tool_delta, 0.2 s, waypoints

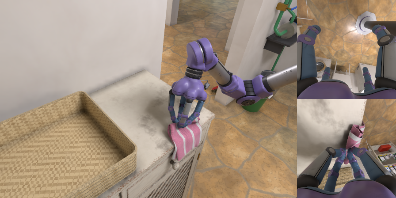R 146 595 581, -17 92 -36, -7 -37 -92, 2, tips 0 -11 179, 12 3 179, 2 10 180, -11 -3 180. L 536 323 -2, 0 100 0, -22 0 98, 195, tips 0 110 179, 110 0 179, 0 -110 179, -110 0 179. Camera 1632, 3 64 77, 100 -4 0

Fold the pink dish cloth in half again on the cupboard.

R478480497500502501498t500531476i454497460m498453458r546504459 L500500500
